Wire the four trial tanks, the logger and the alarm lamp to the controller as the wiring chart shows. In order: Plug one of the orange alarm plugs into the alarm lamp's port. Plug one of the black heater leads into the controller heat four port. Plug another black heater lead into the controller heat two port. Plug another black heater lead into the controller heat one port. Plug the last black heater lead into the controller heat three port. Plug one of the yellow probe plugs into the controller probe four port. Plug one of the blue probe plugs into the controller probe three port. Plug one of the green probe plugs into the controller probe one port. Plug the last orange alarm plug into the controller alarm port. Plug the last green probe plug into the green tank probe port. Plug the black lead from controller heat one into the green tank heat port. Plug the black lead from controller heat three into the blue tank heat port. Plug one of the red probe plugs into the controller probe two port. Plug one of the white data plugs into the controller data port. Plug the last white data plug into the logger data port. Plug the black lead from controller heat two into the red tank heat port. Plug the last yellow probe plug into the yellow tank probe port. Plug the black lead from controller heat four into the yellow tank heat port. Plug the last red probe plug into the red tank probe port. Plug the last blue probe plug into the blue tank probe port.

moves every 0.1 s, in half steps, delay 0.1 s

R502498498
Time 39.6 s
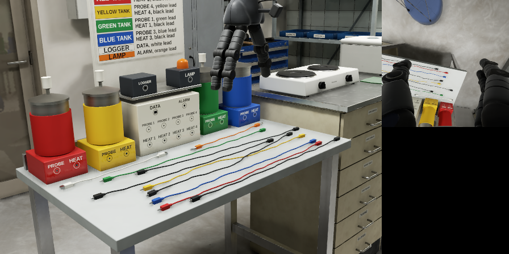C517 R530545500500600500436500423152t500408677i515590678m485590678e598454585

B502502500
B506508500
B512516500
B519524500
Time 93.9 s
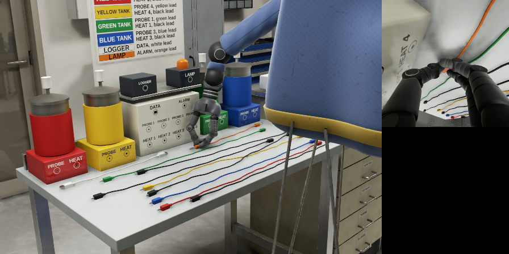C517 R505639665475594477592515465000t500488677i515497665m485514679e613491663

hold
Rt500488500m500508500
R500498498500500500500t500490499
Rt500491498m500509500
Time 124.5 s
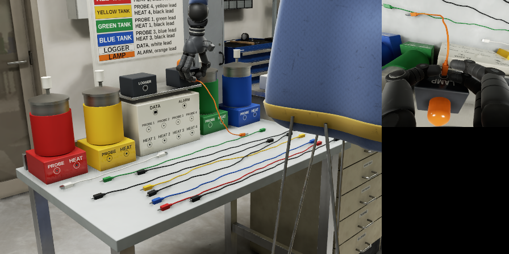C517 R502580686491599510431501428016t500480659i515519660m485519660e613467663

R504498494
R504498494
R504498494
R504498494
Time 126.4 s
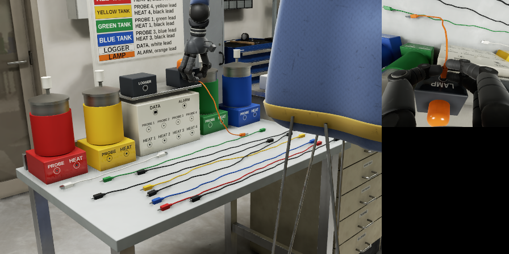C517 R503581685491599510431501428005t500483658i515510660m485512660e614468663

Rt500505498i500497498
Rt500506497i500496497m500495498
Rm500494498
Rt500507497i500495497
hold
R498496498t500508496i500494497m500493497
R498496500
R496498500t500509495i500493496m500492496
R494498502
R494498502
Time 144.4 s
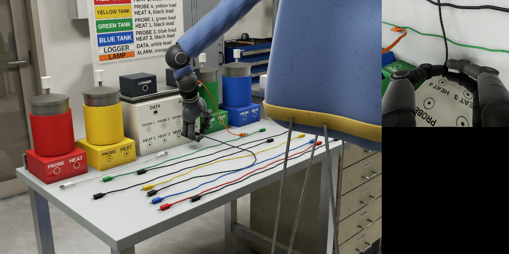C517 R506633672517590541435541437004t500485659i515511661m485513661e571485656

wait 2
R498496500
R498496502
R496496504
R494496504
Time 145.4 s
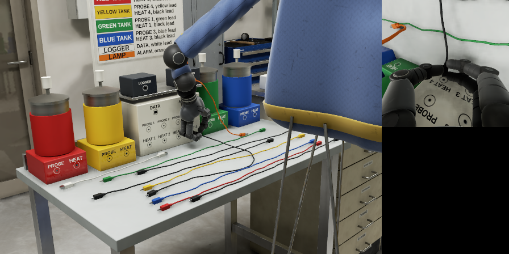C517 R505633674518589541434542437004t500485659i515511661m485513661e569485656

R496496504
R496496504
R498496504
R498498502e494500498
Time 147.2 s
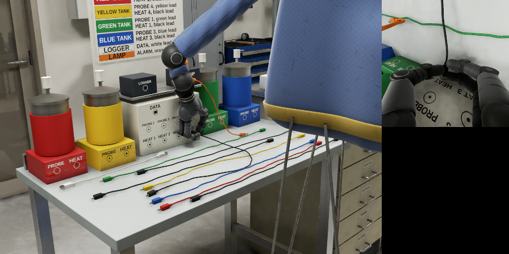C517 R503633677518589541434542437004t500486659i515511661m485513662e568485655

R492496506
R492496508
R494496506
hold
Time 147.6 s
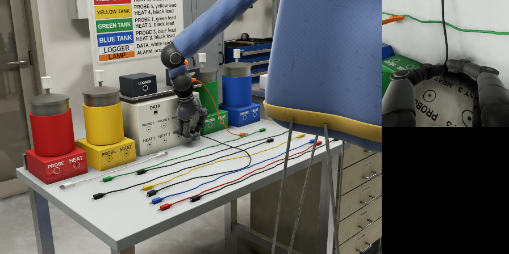C517 R502633678518589541434542437004t500486659i515511661m485513662e567485655

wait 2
Rt500511493i500490494m500488493
R498496500t500509494i500492495m500490494
R500496500t500507496i500493496m500491495
R500496498t500506497i500495497m500492496
Rt500505497m500493496
Rt500504497i500496497
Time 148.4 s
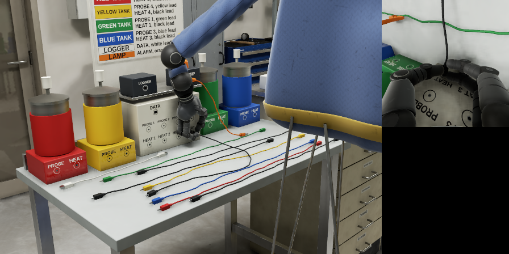C517 R502633678518589541434542437004t500486659i515511661m485513662e567485655

R502496496t500504498i500496498
Rm500494497
R504496494i500497498
Rt500503498m500495497
R504496494
hold
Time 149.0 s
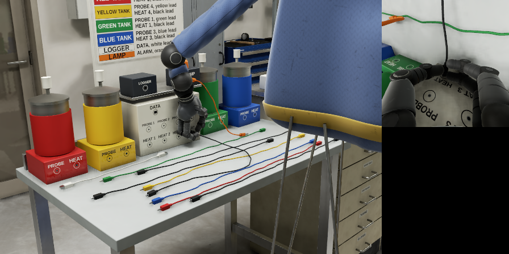C517 R502633677518589541434542437004t500485659i515511660m485513662e568485655

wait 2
Rt500501499i500499500m500497498
Rt500500501i500500501m500499500
Rt500498500i500502500m500502500
Rt500497500i500504500m500503500
Rt500495500i500505500m500505500
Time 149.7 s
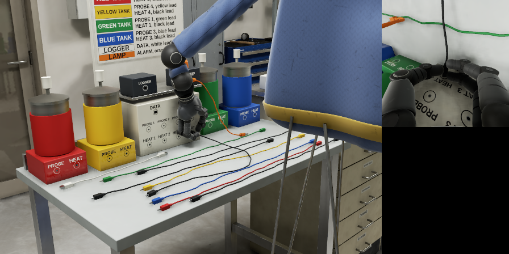C517 R502633677518589541434542437005t500485659i515511660m485514662e568485655

Rt500492500i500510500m500509499
Rt500494500m500507499
Rm500504499
hold
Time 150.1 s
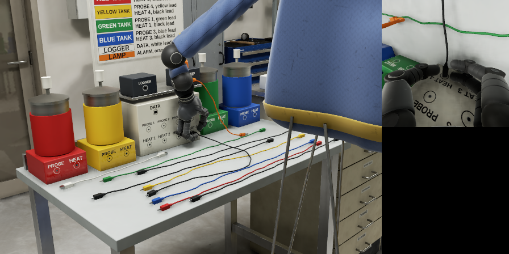C517 R503633677518589541434542437021t500477659i515520660m485522661e568485655

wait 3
R500494496
R500492494
R498488490
R498482486
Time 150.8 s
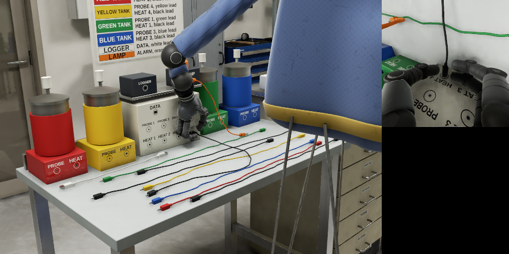C517 R502633677518589541434542437022t500477659i515521660m485522661e568485655

R502476482
R506472478
R511464472500506502500
R519458464500516504500e512482506
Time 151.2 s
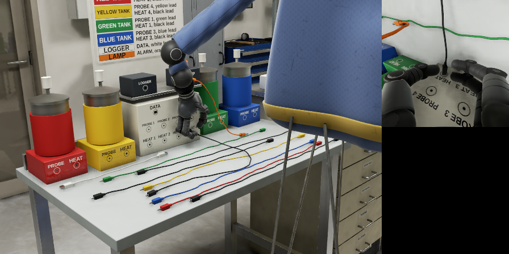C517 R503629674517589542434542437022t500477659i515521660m485522661e569482656

R533452453500524506500
R545446441500528508500
R553444435500530508500e538478511
R557450431498530506500e524460506
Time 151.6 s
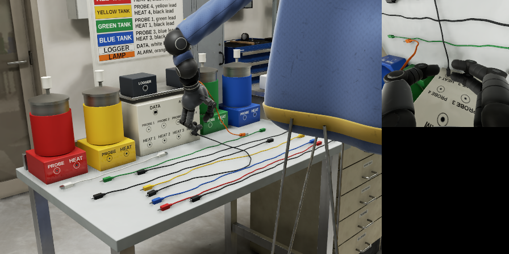C517 R509619664519590539423538449022t500477659i515521660m485522661e575477658

R549460439498528506500e510452500
R539476453498530506500
R533488469498530506500
R536496481498532508500
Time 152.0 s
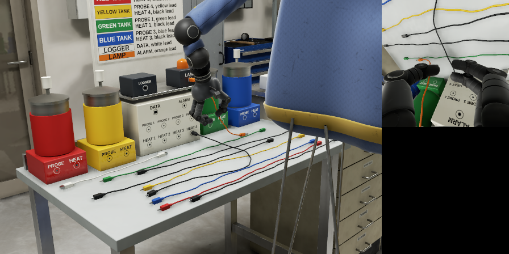C517 R520611652521592535412533466022t500477659i515521660m485522661e580469659

R542500493500532508500e544506511
R546500501500530508500
R550502505498530508500
R554506511498530508500
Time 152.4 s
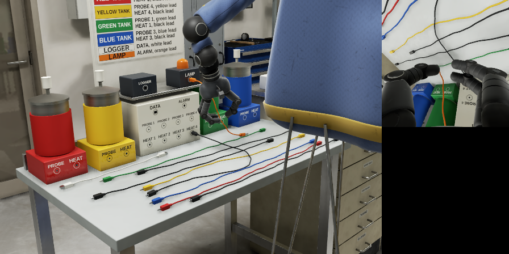C517 R529611650522593529404527487022t500477659i515521660m485522661e589470661

R556504517500530510500
R558504521500530510500e582508508
R563506525500530508500
R565508527500530508500
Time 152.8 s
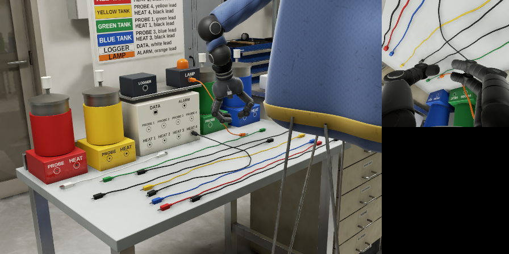C517 R541613654522595524402520509022t500477659i515521660m485522661e606472663

R563510527500530510500
R563510529500530510500
R561512529500530510500
R555514527500530510500
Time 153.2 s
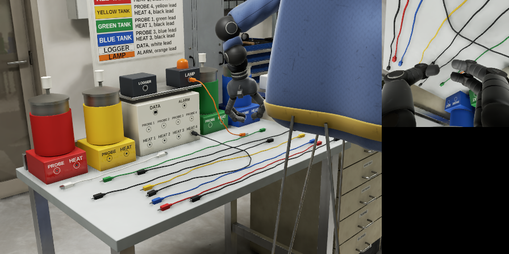C517 R554616660520596519406513531022t500477659i515521660m485522661e625474663

R549514527500530508500
R543514525500530508500
R536518523500528508500
R532522519500522508500
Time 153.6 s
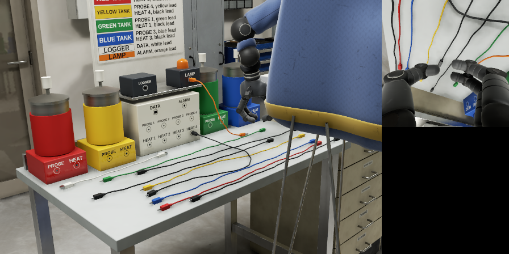C517 R565619667517597514415508552022t500477659i515521660m485522661e640478662

R528528515500518506500
R524536512500514506500
R520540510500510504500e520528496
R518538510502510504500
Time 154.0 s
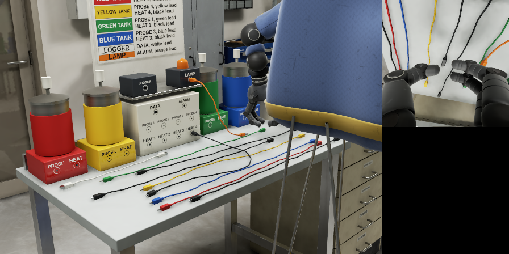C517 R571626671515598511423504564022t500477659i515521660m485522661e648481660

R510528508502508504500
R508518506500504502500
R506514502500502500500
hold
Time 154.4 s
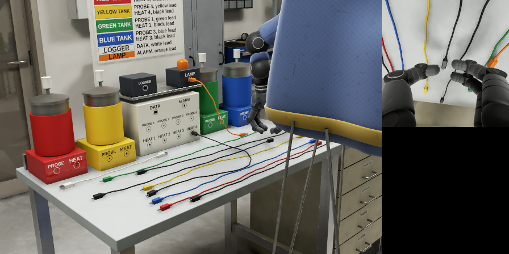C517 R574634673514598511427503568022t500477659i515521660m485522661e650485660

hold
hold
R500500496
R500506496e504518498
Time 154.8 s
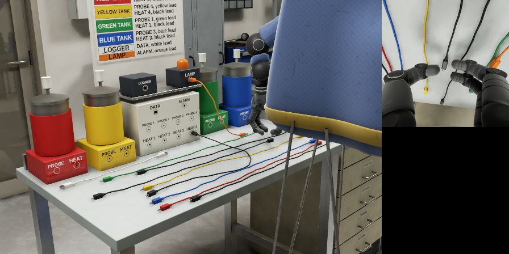C517 R575635673514598511427503568022t500477659i515521660m485522661e650486660

R500510498
R502514498500502502500e504520498
R498516496
R500514496
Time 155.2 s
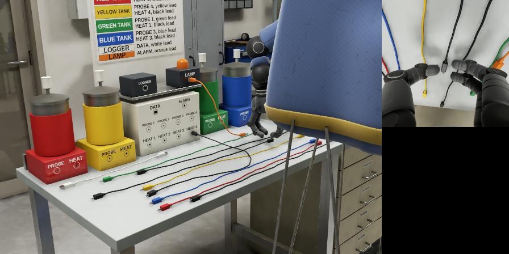C517 R574638673513599511428502569022t500477659i515521660m485522661e650489659

R500510498
R500510498
R500508498
R500506496
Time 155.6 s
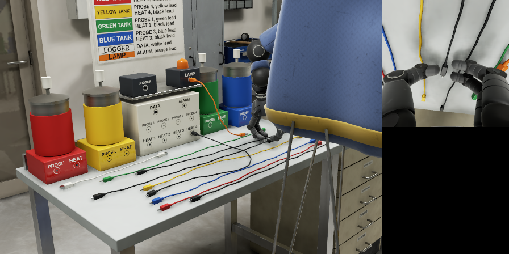C517 R574641673513599511428502569022t500477659i515521660m485522661e649491659

R502504496
hold
hold
hold
Rt500507499i500495500m500494499
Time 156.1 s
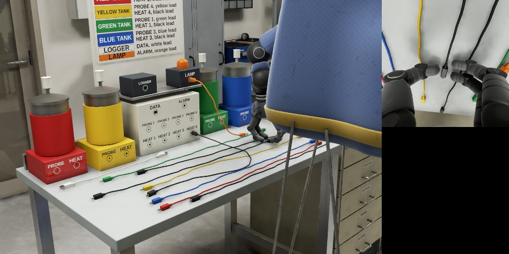C517 R575642673513599511428502569022t500477659i515521660m485522661e649491659

hold
Rt500506500i500495500
Rt500503500i500495500m500495500
Rt500502500i500495500m500495500
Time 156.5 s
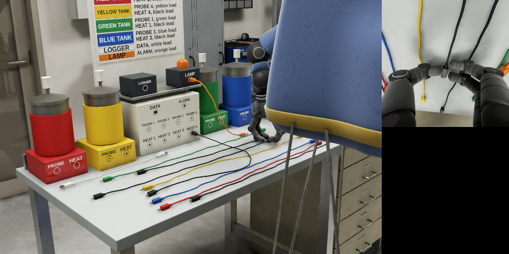C517 R574642673513599511428502569010t500483658i515517660m485517660e649491659

Rt500503500i500495500m500495500
Rt500503500i500495500m500495500
Rt500498500i500495500m500501500
R500498496t500501499i500498499m500498499
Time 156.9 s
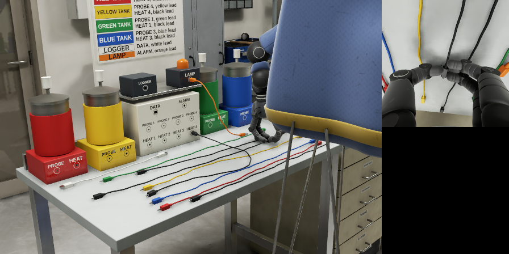C517 R574642673513599511428502569005t500485659i515512661m485513661e649491659

Rt500504498i500497498m500496498
hold
hold
Rt500504498i500497498
R500494498
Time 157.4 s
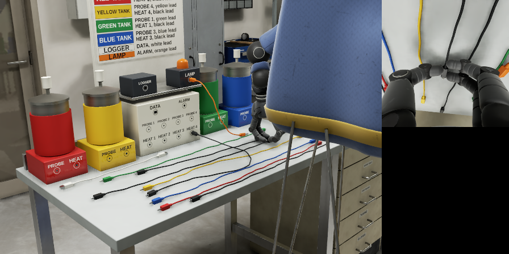C517 R574642673513599511428502569005t500484659i515511660m485513660e649491659

R500490498t500505498i500496498m500495498
R500482498
R500476498t500506497
R500466496500496500500t500507496i500495497m500494497
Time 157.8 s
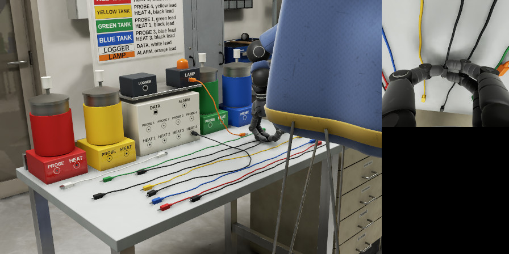C517 R574641673513599511428502569004t500485659i515511660m485513661e650491659

R496456494500492500500
R482436486500488500500
R468420477500484500500t500508495i500494496m500492496e498470502
R459410465500482498500
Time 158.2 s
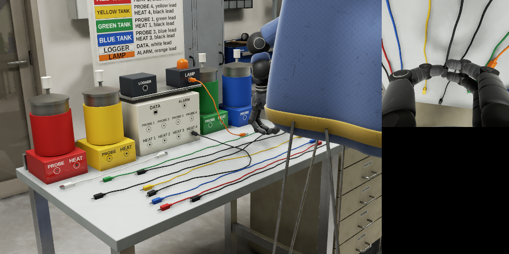C517 R573632672512599512424501565004t500485659i515511660m485513661e653488659

R453410459500482498500
R447426457500482498500
R447448455500482498500
R447470455500476498500
